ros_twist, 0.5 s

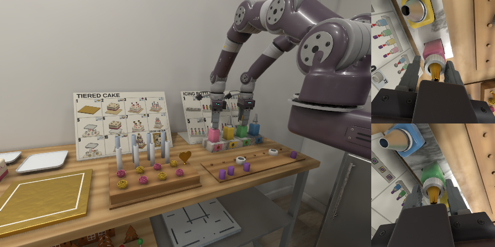R 535 -35 129, 0 0 -100, -95 32 0, 47. L 534 143 130, 0 0 -100, -90 44 0, 47. Base. Camera -160 608 376, 87 -39 -29, -40 -92 3

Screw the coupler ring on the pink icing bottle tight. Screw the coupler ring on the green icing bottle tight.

right_twist: {linear: {x: -0.003, y: -0.001, z: 0.001}, angular: {x: 0.00, y: 0.00, z: 2.02}}
right_gripper: {position: 0.047}
left_twist: {linear: {x: -0.001, y: 0.000, z: 0.002}, angular: {x: 0.01, y: 0.00, z: 1.91}}
left_gripper: {position: 0.047}
cmd_vel: {linear: {x: 0.000, y: 0.000}, angular: {z: 0.000}}
